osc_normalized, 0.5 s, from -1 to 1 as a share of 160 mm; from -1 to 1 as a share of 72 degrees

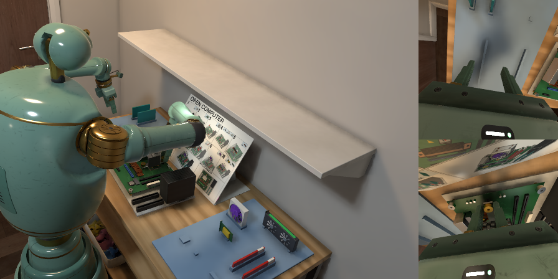R 492 -33 61, -28 8 -96, -25 -97 0, 24. L 487 325 147, 20 -4 -98, -23 -97 0, 60. Base. Camera -404 -942 964, 68 51 -53, 66 -75 11

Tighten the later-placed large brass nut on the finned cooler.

[0.000, 0.005, -0.003, 0.002, 0.002, 0.217, 0.57, 0.000, 0.000, 0.000, 0.000, 0.000, 0.000, -0.08, 0.000, 0.000, 0.000]
